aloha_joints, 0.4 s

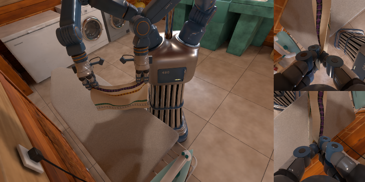R joints 84 35 74 103 -49 57 -2, 434 -417 1144, 23 13 -96, 97 7 24, 0, tips 0 -7 116, 17 6 119, -17 6 119. L joints -38 50 13 90 -40 53 77, 420 -190 1144, 22 -5 -97, -97 -8 -21, 0, tips 0 6 117, 18 -5 118, -17 -7 119. Torso joints 313. Camera 911 -173 1586, -68 -7 -73, 1 100 -10
[-0.671, 0.872, 0.227, 1.567, -0.700, 0.919, 1.350, 0.00, 0.000, 0.006, 0.117, 0.018, -0.005, 0.118, -0.017, -0.007, 0.119, 1.475, 0.603, 1.290, 1.789, -0.862, 1.003, -0.034, 0.00, 0.000, -0.007, 0.116, 0.017, 0.006, 0.119, -0.017, 0.006, 0.119, 0.313]

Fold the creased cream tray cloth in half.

[-0.790, 0.884, 0.166, 1.569, -0.673, 1.003, 1.686, 0.00, 0.000, -0.003, 0.112, 0.015, 0.002, 0.114, -0.015, 0.002, 0.114, 1.346, 0.689, 1.284, 1.720, -0.959, 1.058, -0.209, 0.00, 0.000, -0.001, 0.112, 0.015, 0.002, 0.116, -0.016, 0.002, 0.116, 0.313]
